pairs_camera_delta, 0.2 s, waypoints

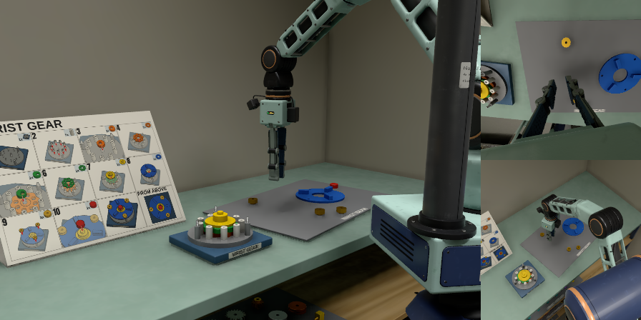R 93 28 1253, 0 98 18, 44 -16 88, 26. Base. Camera 386, 0 -98 -19

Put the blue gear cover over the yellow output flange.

position x=+22 y=-3 z=+34 rotation rx=+0.5 ry=-4.2 rz=-0.8 | base forward=+0 left=+0 turn_left=+0.0
